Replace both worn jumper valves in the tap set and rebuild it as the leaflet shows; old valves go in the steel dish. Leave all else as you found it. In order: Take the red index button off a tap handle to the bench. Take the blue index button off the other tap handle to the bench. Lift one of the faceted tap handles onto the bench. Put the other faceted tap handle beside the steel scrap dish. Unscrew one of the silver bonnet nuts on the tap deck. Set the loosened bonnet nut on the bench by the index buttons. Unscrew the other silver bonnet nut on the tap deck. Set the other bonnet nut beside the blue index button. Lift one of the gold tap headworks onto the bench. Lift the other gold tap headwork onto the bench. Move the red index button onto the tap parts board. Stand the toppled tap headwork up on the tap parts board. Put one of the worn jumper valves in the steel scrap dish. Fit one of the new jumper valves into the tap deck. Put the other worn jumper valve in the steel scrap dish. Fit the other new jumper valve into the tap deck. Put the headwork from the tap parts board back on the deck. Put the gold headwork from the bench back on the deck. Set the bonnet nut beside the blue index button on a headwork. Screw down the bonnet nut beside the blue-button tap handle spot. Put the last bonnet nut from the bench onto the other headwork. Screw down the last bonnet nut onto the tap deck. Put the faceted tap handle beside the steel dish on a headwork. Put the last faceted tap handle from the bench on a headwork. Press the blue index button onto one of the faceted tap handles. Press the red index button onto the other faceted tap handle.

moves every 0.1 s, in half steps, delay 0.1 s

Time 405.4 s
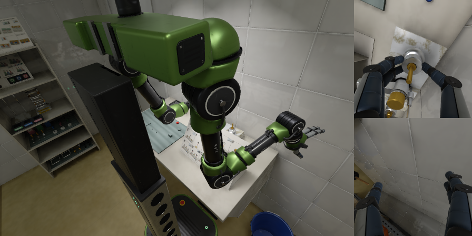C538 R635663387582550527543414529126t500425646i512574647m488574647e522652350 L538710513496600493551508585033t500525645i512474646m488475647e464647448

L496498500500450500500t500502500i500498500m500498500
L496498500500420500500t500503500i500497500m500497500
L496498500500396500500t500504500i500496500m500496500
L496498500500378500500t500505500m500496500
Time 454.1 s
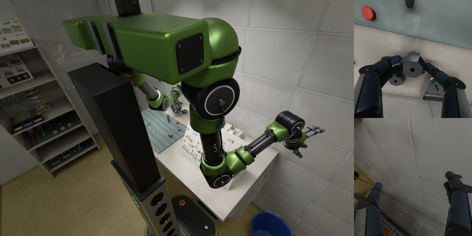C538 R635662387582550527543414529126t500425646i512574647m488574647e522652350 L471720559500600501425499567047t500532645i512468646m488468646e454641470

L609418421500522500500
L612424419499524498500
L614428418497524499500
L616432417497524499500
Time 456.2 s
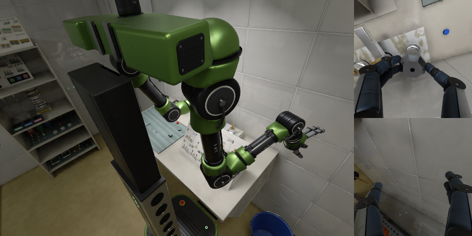C538 R635663387582550527543414529126t500425646i512574647m488574647e522652350 L538694512499600501466499594047t500532645i512468646m488468647e471644449

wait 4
L497498499
hold
hold
L496500500499500498500
L494500501
L494502501498500497500
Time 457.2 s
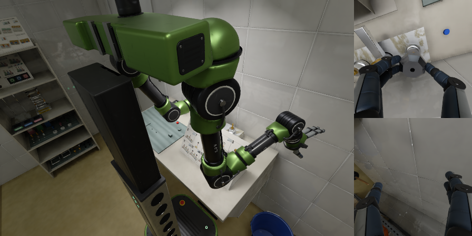C538 R635663387582550527543414529126t500425646i512574647m488574647e522652350 L537694513500600500466500594047t500532645i512468646m488468647e471644449

L496506500
L497508499
L497510499
L497508499
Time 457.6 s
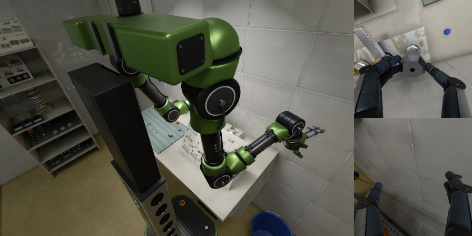C538 R635663387582550527543414529126t500425646i512574647m488574647e522652350 L537695513501600499466501594047t500532645i512468646m488468647e470645449

hold
hold
hold
hold
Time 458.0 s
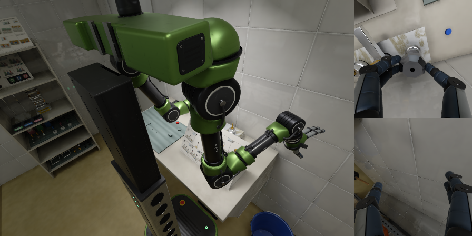C538 R635663387582550527543414529126t500425646i512574647m488574647e522652350 L537696513501600499466501594047t500532645i512468646m488468647e470645449

L497510499
L497522499
L497532499
L497536499
L497532499
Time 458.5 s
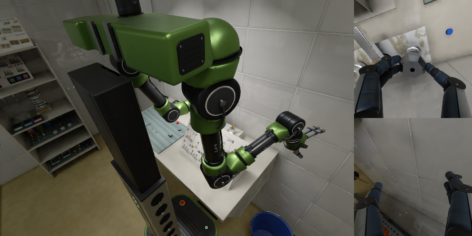C538 R635663387582550527543414529126t500425646i512574647m488574647e522652350 L537699513501600499466501594047t500532645i512468646m488468647e470645449

L497526499
hold
hold
L497502499
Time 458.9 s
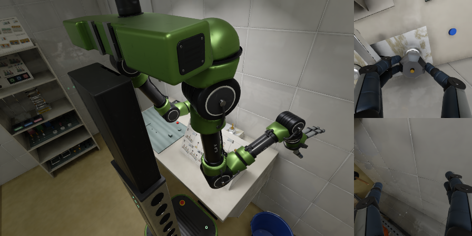C538 R635663387582550527543414529126t500425646i512574647m488574647e522652350 L537704513501600499466501594047t500532645i512468646m488468647e470645449

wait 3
L497498499t500495499i500505499m500505499
L497496499t500501500i500501500m500501500
Lt500502500i500498500m500498500
L497494499t500503500i500497500m500497500
L497480499t500503500i500496500m500496500
